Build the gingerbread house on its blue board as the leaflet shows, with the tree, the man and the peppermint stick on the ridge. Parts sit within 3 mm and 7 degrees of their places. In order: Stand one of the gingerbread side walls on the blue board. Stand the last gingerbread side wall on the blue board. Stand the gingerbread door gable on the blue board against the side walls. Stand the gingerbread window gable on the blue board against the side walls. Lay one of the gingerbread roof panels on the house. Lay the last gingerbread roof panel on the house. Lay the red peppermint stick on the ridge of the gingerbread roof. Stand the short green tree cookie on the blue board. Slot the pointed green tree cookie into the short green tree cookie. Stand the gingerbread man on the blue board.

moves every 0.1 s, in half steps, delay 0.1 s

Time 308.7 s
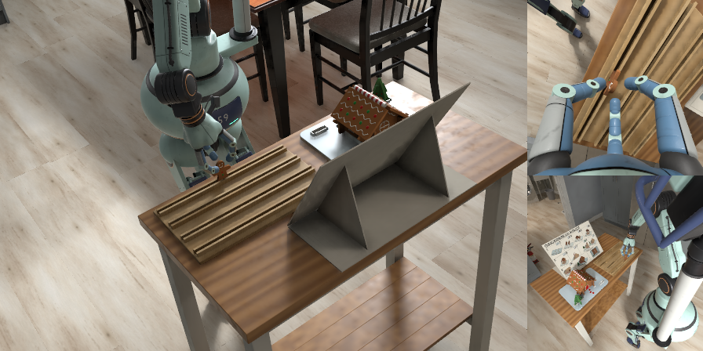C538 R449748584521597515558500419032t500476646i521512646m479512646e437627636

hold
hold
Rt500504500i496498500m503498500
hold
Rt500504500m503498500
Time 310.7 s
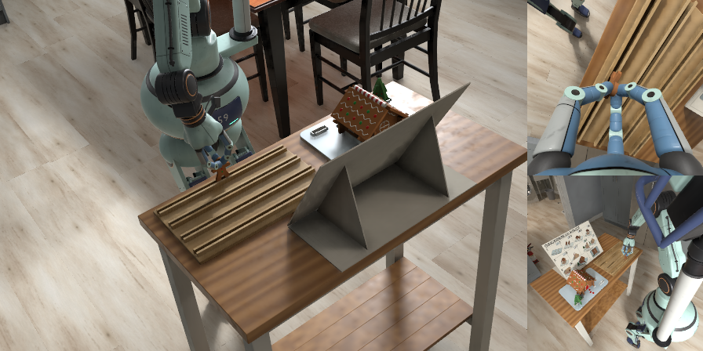C538 R449746584521597515558500419002t500489645i505506644m494506643e437626637

hold
hold
R501502498t500522486i483483485m516484486
hold
hold
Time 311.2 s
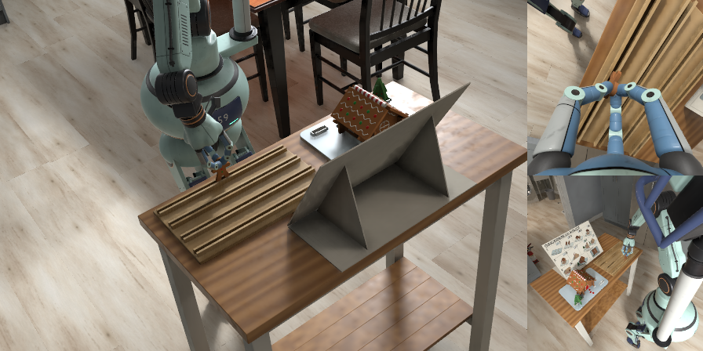C538 R449747584521597515558500419002t500488646i505505644m494505643e437626637

R500500500
hold
R498490501i484483485m515484486
R499472502
R514466512
R544476529t500523486i485483486m515483487
R568488545500502500500
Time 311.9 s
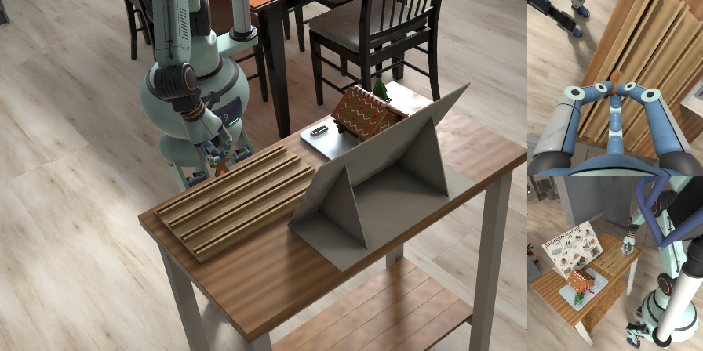C538 R452741586521597515558500419002t500488646i505505644m494505643e439622642

R577494556
R580496559
R582498557t500523485i486482486m514483487
R583500555502502499500
R583502555
